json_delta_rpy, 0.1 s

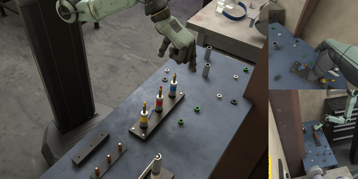R 516 202 198, 1 0 -100, 97 25 1, 80, tips 20 -12 147, 19 121 149, 8 52 90, -14 48 80. Base. Camera 1004 -349 767, -57 42 -70, 60 80 0

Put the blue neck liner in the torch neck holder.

{"arm": {"position": {"x": 1.9, "y": -12.6, "z": -3.0}, "grip": 0.58, "thumb": {"thumb_x": 0.0, "thumb_y": 3.1, "thumb_z": -1.0}, "index": {"index_x": 0.0, "index_y": -2.9, "index_z": -0.7}}}
